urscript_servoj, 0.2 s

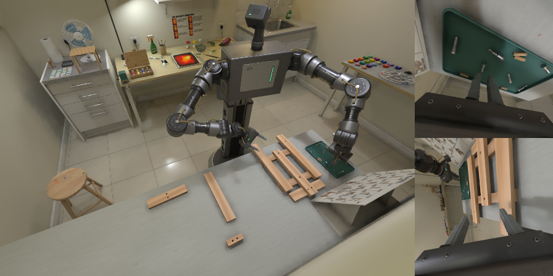R joints 66 46 -99 130 -21 -20 -43, 384 -51 143, 15 79 -59, 24 -61 -76, 68. L joints 92 21 -138 74 -70 9 -104, 533 397 51, -19 41 -89, -92 -40 1, 15. Torso joints 786. Base. Camera 1031 -510 975, -67 15 -73, 23 97 -2
servoj([1.1525, 0.7950, -1.7273, 2.2713, -0.3751, -0.3533, -0.7530]) # right
rq_move(96) # right
servoj([1.6023, 0.3623, -2.4153, 1.2831, -1.2274, 0.1586, -1.8186]) # left
rq_move(220) # left
set_torso([0.786])
set_base([0.000, 0.000, 0.0000])

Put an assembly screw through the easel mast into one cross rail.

servoj([1.1389, 0.8124, -1.7240, 2.2691, -0.3556, -0.3267, -0.7802]) # right
servoj([1.5674, 0.3440, -2.4246, 1.2496, -1.2127, 0.1402, -1.8166]) # left
set_base([0.000, 0.000, -0.0003])
